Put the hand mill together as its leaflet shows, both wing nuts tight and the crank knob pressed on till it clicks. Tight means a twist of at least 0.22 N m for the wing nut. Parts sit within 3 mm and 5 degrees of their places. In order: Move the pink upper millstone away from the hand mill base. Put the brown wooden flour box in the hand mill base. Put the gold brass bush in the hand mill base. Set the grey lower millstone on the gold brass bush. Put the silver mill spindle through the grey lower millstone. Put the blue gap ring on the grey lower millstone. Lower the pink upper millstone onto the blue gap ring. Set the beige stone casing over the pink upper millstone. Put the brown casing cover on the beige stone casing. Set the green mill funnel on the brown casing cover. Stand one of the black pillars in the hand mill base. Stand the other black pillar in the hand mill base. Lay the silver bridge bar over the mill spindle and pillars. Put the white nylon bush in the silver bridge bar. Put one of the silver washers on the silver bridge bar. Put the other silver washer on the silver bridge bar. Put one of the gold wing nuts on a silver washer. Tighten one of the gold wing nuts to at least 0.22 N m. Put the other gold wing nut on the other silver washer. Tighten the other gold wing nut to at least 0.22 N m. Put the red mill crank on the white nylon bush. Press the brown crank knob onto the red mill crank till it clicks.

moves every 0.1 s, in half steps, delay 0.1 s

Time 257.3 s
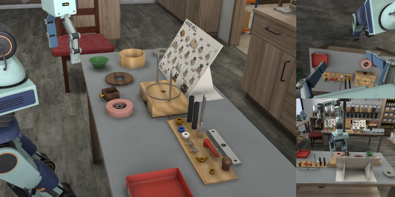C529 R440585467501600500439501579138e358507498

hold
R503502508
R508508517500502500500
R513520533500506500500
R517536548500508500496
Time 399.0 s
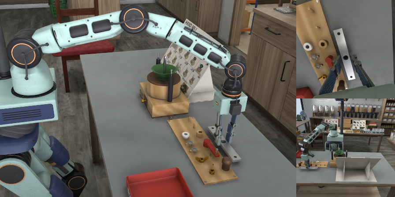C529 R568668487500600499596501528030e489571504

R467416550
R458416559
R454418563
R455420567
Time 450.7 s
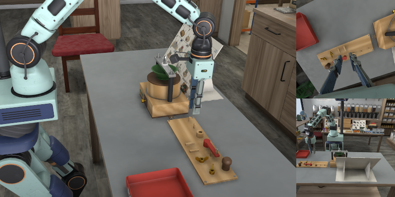C529 R540638483499600500484500599028e464529501

R524558421498506498500
R524560425498506498500
R520562438
R515560452500502498500
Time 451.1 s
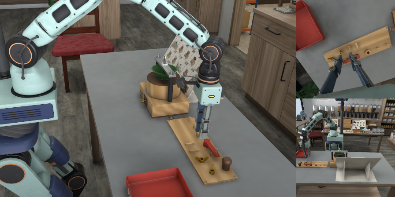C529 R545651466499600500488500599028e473539493

R509550475
R503536490
R500522498
R500510500
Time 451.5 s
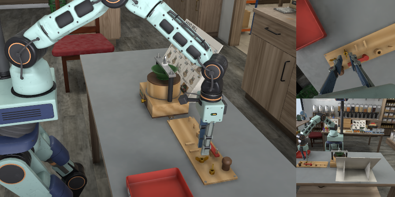C529 R547661461500600500488500599028e477546488

hold
hold
hold
R500520500
R498540498
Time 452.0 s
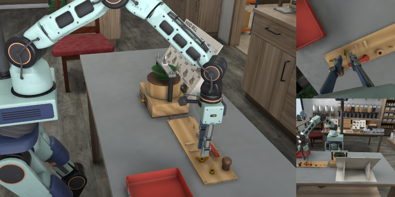C529 R547662461500600500488500599028e478547488

R498548498500498500500
R500540500
R498524500
hold
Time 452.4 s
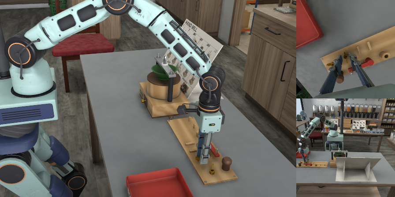C529 R546671461500600500487500599028e480552487

hold
R500500500500500500472
hold
hold
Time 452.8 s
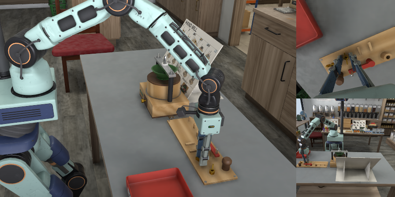C529 R546672461500600500487500599026e480552487

hold
hold
hold
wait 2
R499480510
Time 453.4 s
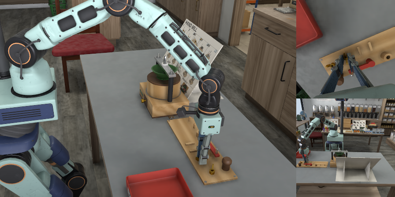C529 R546672461500600500487500599017e480552487

R498462522
R497450545
R493450565500498500500
R493444583500496500500e476458555
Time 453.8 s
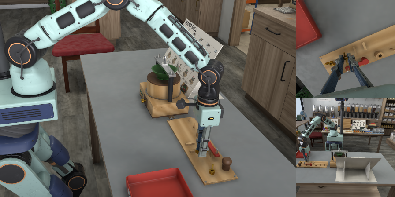C529 R546665466501600500487500599017e478547490

R491446591e474462557
R492450595500498502500
R494454597500496502500
R493454601500496500500
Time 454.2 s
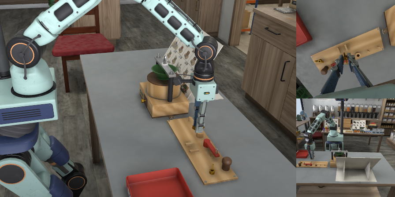C529 R544653485501600499485501599017e472538502

R489454604500496500500
R489454604
R488456600500496502500
R488458600
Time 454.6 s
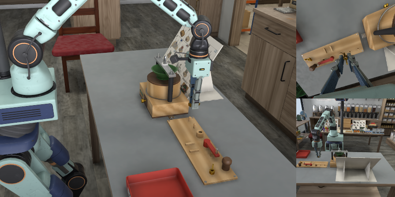C529 R542643507501600499482501598017e466532512

R486458600502496500500
R484458600502496500500
R480458599500496500500
R476462597500496502500
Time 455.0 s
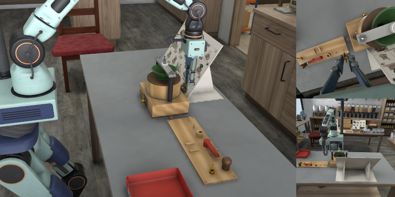C529 R539634529501600500479501598017e460529520

R474462599
R468462596500496500500
R461462593500496500500
R453464593502496500500
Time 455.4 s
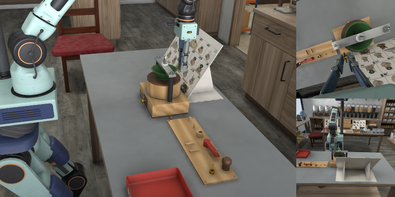C529 R534626550501600499477501597017e455527527

R448466594502496500500
R443470586
R440474579500496502500
R443486566
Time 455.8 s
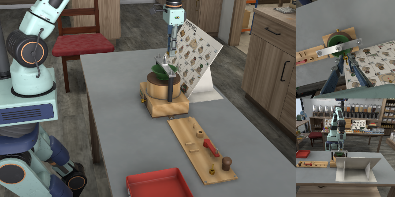C529 R523618570501600500474501597017e448525533

R449500550
R465516530
R481524514
R492520505
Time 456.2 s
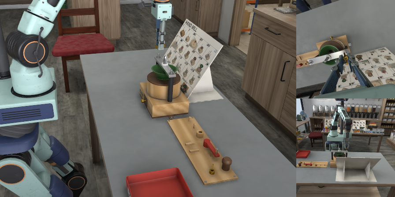C529 R512618581501600499473501596017e443523536

R498512500500498500500
R500504500
hold
hold
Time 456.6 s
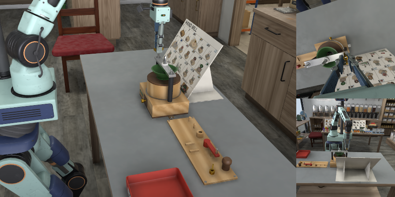C529 R511621582501600500472501596017e443523536

hold
R500500500
R502504502
R502508502
R502506500
R500504498
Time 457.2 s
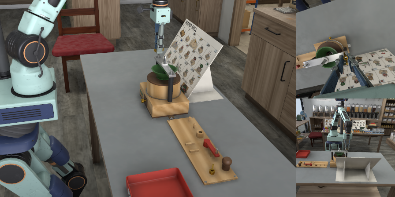C529 R511622582500600500472501596017e443524537

R500504498
R500506500
R500506500
R500508500
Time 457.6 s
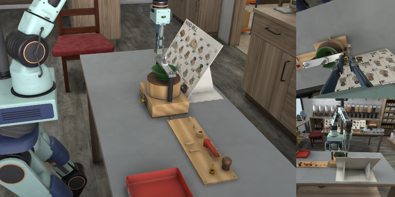C529 R511622582501600500472501596017e443524537

R500500500
hold
hold
hold
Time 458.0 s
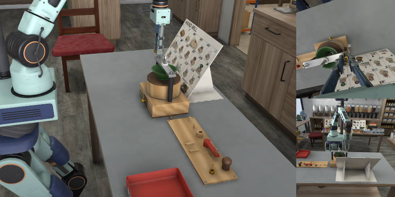C529 R511622582501600500472501596017e443524537

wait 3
R500496500
R500494502
hold
R498502500
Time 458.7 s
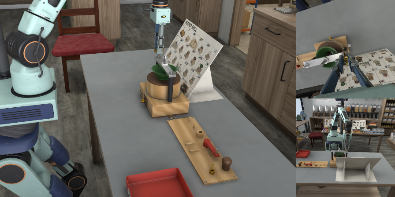C529 R511622582501600500472501596017e443524537

R500504500
R500504500
R500504500
R500506500
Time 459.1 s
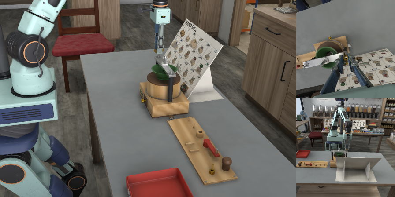C529 R511622582501600500472501596017e443524537

R500508500
R500512502
R500510502
R500506502
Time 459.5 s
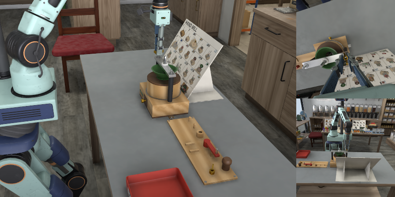C529 R511624582500600499472501596017e444524537

R500504502
R500504502
R500502502
hold
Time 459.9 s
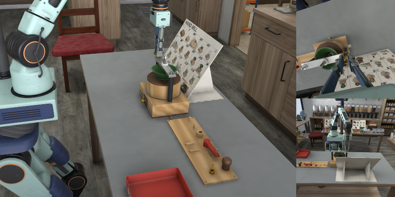C529 R511625582500600499472501596017e444525537

hold
R500502502500546500500
R500502502500592500500
R500502502500606500500
R500502502500608500500
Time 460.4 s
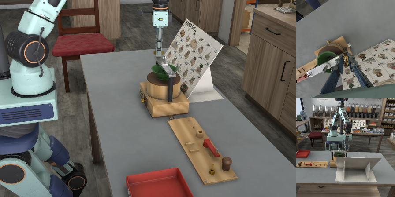C529 R511625582500600499515501599017e442525540

R500502502500608500500
R500502500500602498515
R498502500500562498500
R500502500500522500500
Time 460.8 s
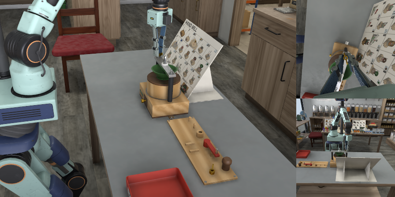C529 R510625583500600499575500566018e440526543

hold
R502498498
R500488500
R500480500
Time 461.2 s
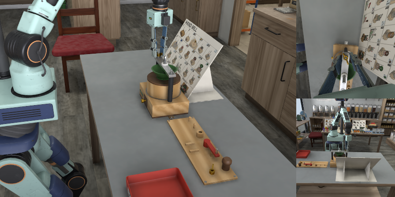C529 R510625583500600499581500558032e439526544

R500474500
R500476500500500500468
R507482505
R515490512
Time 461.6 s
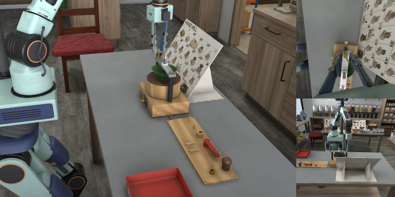C529 R510620583500600500581500559031e438525543

R524500518
R526508519
R517516512
R506522503
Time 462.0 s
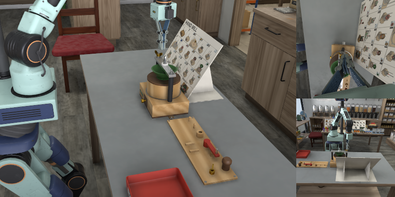C529 R515620586500600499581500559000e442528545

R500520500
R500514500
hold
hold
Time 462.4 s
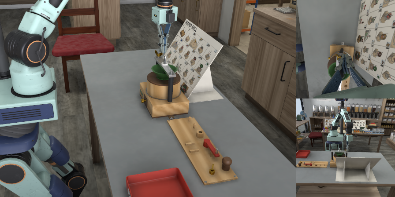C529 R516624587500600499581500559000e443530546

hold
R511500487500490500500
R517500472500478500500
R504500463500474500500
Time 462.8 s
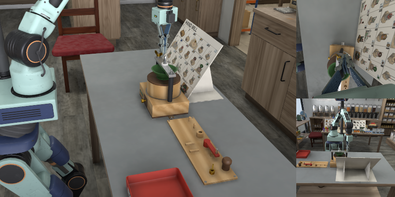C529 R516624586500600499579500561000e444530546

R484498465500474500500
R475498470500474500500
R473500471498474500500
R468500485498474500500
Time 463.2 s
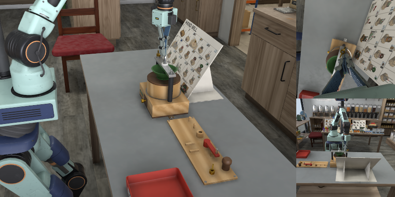C529 R515624579501600500566500575000e442525541

R464500502500474502500
R463500512500474502500
R464502518498474502500
R473500529498474500500
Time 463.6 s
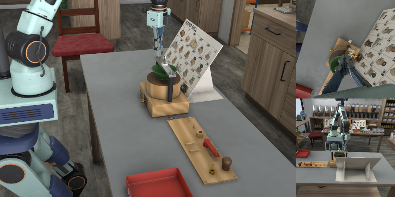C529 R509624577501600500550500587000e438521537

R488500535500474502500
R502500536500474502500
R510500537500474500500
R518500536502474500500
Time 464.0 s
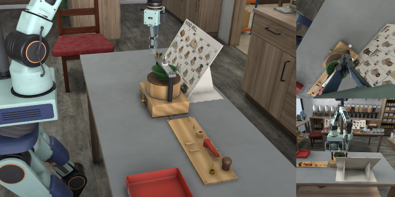C529 R505624584500600499530501596000e439524540

R527500525502474500500
R535500508500474500500
R536502498500474500500
R539502490502474498500
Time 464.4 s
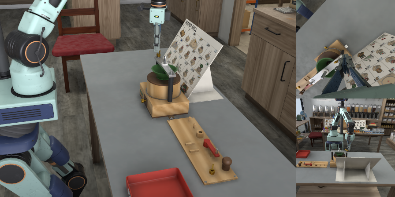C529 R510624588500600499513501599000e443527542

R534500480502474498500
R519498474500474500500
R508500465500474500500
R502502460500474500500
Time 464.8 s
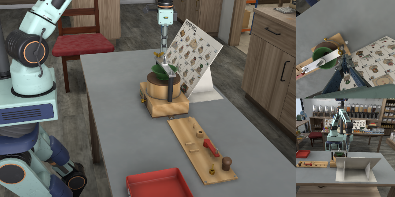C529 R517624585501600499493501600000e447528540

R500502458500474500500
R485502469500474500500
R468500481500474500500
R461500488498474500500
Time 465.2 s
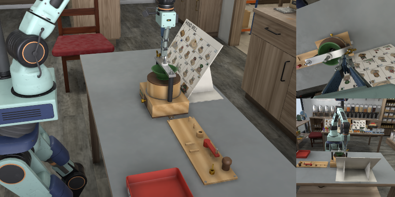C529 R516624577501600500473500596000e446525535

R461500492498474500500
R467500510500474502500
R474500523500474502500
R477502531500474500500
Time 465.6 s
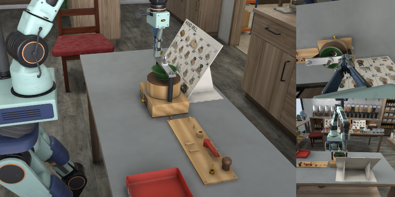C529 R509624576501600500455501589000e442521532

R478502537500474500500
R494500539500474500500
R514500535500474502500
R523500532500474502500
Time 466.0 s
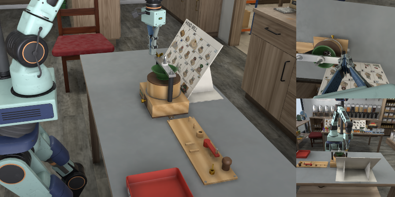C529 R506624583501600500438501579000e442522534

R527500531500474500500
R534500517500474498500
R538502500502474500500e521518508
R537500488502476500500e518512500
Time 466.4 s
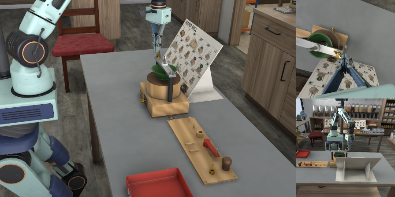C529 R512624589500600499422501563000e449528537

R534502482500474498500
R525500473500474498500
R515500466500474500500
R500500464500474500500
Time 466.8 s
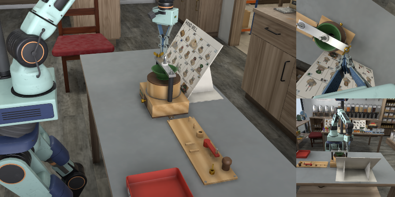C529 R519625585501600500413501549000e451529536

R488500465500474500500
R480500464500474500500
R473500469500474500500
R467500487498474500500
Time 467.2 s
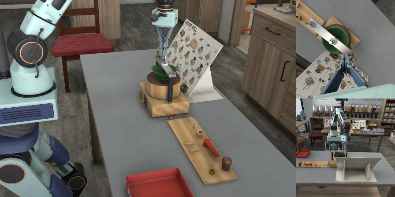C529 R517625578501600501405501531000e450525530

R462500502498476500500
R459500510498474502500
R459498516500474502500
R477500529500474502500
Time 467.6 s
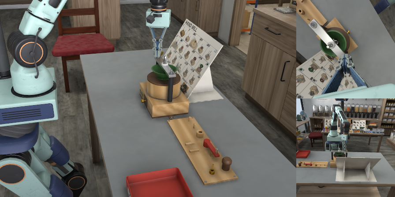C529 R510625577501600500401501512000e446521528

R492500537500474500500
R498502542500474502500
R502500542500474500500
R517500530500474500500
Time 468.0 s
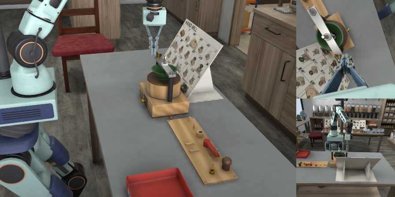C529 R507624584501600500400501493000e446522530

R530498517502474500500
R537500510502474500500
R539500508502474500500
R534500494500474500500
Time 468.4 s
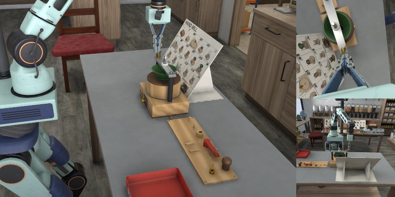C529 R512624589500600500404500473000e451527532

R528500477500474500500
R523500469500474498500
R521500466500476498500
R506500463500474500500
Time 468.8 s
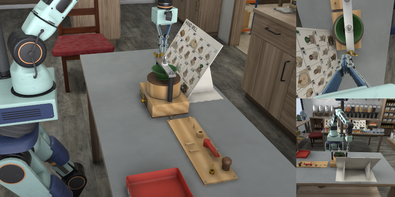C529 R518624586500600501411500455000e455529531

R488500465500474500500
R477500470500474500500
R473500477500474500500
R468502481498474500500
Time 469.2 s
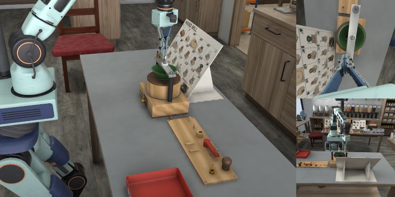C529 R517624580501600501421501438000e454525525

R463500496498474500500
R465500512498474500500
R470498517500474502500
R478492516500474502500
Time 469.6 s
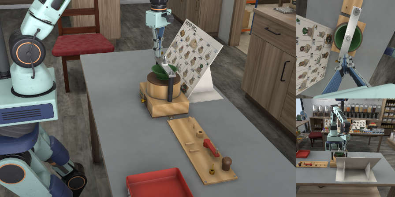C529 R511624578501600500435501424000e450522523

R495484509500474500500
R502478500500474502500
R502476500500474502534
R509476505500474500500
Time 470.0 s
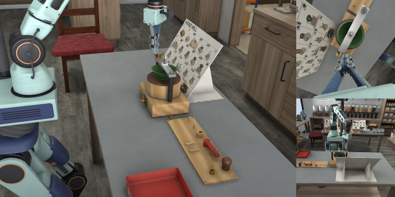C529 R508621581500600501451501413000e449521522

R518478514500474500500
R522484516500474500500
R522492516500476500500
R515498508500486500500
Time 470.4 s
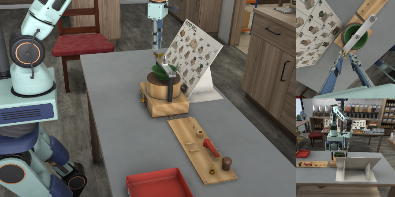C529 R511617583500600501470501405033e451523522

R506504503
hold
hold
hold
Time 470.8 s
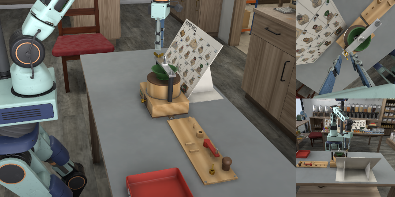C529 R513617584500600501476501403034e453524523

R500516500
R500534500500498500500
R500542500
R498538500500498500500
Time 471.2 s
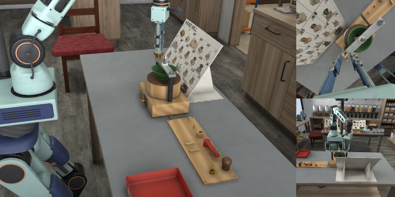C529 R513622584500600501476501403034e454525523

R500524500
R500508500
hold
R500498500500500500466
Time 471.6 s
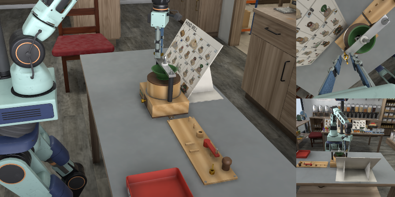C529 R513626584500600501477501403034e456526524

hold
R500500500
hold
hold
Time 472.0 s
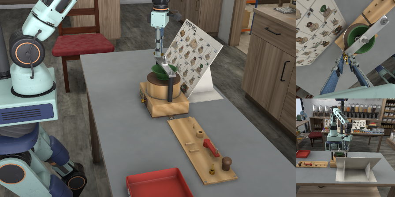C529 R513626584500600500477500403017e456526524

hold
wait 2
R500500504500540500500
R500500504500582500500
R500500504500598500500
